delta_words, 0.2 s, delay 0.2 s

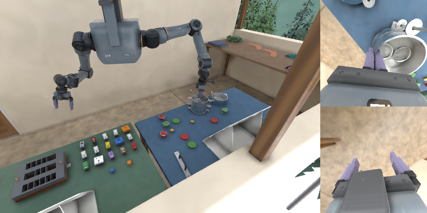R -723 685 923, -17 97 -18, -98 -18 -5, 94. L 320 742 1119, 0 100 0, -24 0 -97, 7. Base. Camera 835, -2 60 80, 100 3 0

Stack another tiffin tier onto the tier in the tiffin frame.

R right 0 L down 6 tipaway 0 close 7 B500500500
